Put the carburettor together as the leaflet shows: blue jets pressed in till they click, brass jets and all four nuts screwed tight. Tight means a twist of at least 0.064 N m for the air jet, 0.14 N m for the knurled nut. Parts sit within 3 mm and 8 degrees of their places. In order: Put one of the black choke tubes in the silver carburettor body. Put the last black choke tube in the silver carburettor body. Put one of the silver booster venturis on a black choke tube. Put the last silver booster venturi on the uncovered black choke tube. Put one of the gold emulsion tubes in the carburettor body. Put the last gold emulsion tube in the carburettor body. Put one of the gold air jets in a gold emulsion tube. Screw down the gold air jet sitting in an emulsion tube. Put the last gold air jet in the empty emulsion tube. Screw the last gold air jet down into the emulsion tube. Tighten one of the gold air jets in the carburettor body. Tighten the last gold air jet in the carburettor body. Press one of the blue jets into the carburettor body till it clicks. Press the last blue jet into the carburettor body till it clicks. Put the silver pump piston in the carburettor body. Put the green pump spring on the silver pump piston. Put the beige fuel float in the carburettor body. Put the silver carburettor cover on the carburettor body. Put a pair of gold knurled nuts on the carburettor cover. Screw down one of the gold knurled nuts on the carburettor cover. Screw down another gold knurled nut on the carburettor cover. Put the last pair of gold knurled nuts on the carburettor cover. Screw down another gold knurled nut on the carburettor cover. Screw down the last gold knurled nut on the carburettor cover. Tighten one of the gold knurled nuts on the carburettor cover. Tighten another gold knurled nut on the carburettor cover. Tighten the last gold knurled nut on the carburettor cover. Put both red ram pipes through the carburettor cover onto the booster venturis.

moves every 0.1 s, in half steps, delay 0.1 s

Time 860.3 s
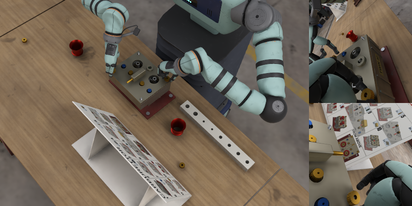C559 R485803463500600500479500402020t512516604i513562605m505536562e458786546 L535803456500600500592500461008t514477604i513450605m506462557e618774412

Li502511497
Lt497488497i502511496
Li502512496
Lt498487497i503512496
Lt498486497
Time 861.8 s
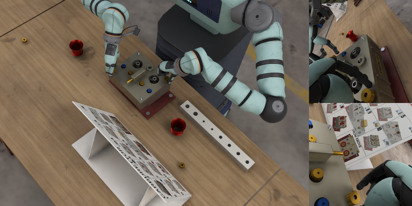C559 R485803463500600500479500402020t512516604i513562605m505536562e458786546 L535803456500600500592500461011t505478605i521448606m505462557e618774411

Lt509500499i492500499
Lt505493499i497507499
Lt502487498i501513498
Lt501487497i502513497
Lt498488497i502512496
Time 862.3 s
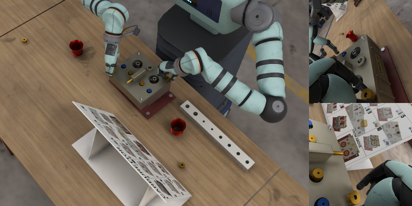C559 R485803463500600500479500402020t512516604i513562605m505536562e458786546 L535803456500600500592500460008t513477604i513450606m506462557e618774412

hold
Lt498488497i503512496
Lt498487497
Lt498486497i504512496
Lt498486497
Lt499485497i502513496
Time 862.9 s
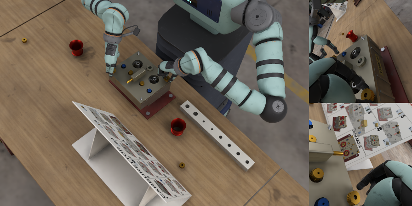C559 R485803463500600500479500402020t512516604i513562605m505536562e458786546 L535803456500600500592500461006t508476605i519451606m505462557e618774411

Li500513496
hold
Lt502492500i499507498
Lt498498500i502501499
Lt495501500i504498500
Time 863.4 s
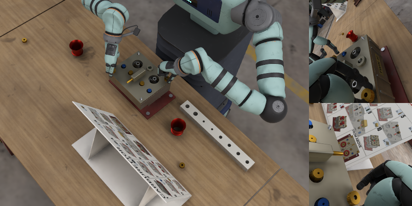C559 R485803463500600500479500402020t512516604i513562605m505536562e458786546 L535803456500600500592500461003t503474605i523454606m505462557e618774411

Lt497503500i502496500
Lt502506500i497494500
Lt508507500i491493500
Lt512506500i489495500
Lt499499500i501501500
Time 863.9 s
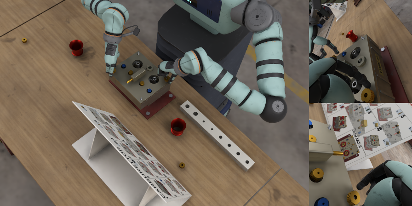C559 R485803463500600500479500402020t512516604i513562605m505536562e458786546 L535803456500600500592500461013t508480605i518447606m505462557e618774411

Lt500498500i501499500m500501502
Lt503498500i496497500m500501504
Li493495499
Lm500500503
Lt503500499
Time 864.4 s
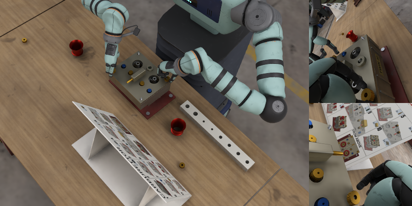C559 R485803463500600500479500402020t512516604i513562605m505536562e458786546 L535803456500600500592500461013t511479605i514443605m505463561e618774412

Lt501492499i499504500
Lt501493499i499503500
Lt500499500i499504500
Li500505500
hold
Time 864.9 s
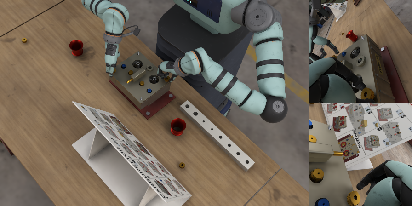C559 R485803463500600500479500402020t512516604i513562605m505536562e458786546 L535803456500600500592500461010t512477605i513447605m506463562e618774412

Li501505500
Lt501497500i500501500
Lt501492498i501504498m500500499
Lt501488497i501508497m500500497
Li501509497
Lm500500497
Lm500500497
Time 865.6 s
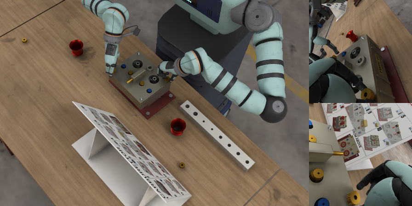C559 R485803463500600500479500402020t512516604i513562605m505536562e458786546 L535803456500600500592500460007t512476604i513450605m506463559e618774412

hold
Lm500500497
hold
hold
Lt502490497m500500498
hold
hold
Lm500499498
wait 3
Lt501494498i501505498m500500501
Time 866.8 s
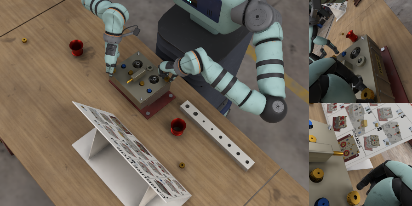C559 R485803463500600500479500402020t512516604i513562605m505536562e458786546 L535803456500600500592500460008t512477604i513450605m506462553e618774412

Lt500504500i500496500m500500502
Lt500505500i500495500m500500503
hold
Lt501502500i499498500m500500502
hold
Lt501499500i499501500m500500502
Lt501495500i501505500
Lt501490498i502510498
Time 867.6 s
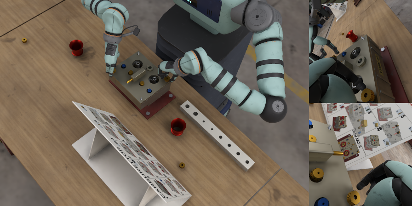C559 R485803463500600500479500402020t512516604i513562605m505536562e458786546 L535803456500600500592500461014t513481604i513445605m506462557e618774412

Lt501486498i502514497
Lt498488498i502512497
hold
Lt498488497i502511496m500500501
Lt498487497i503511496
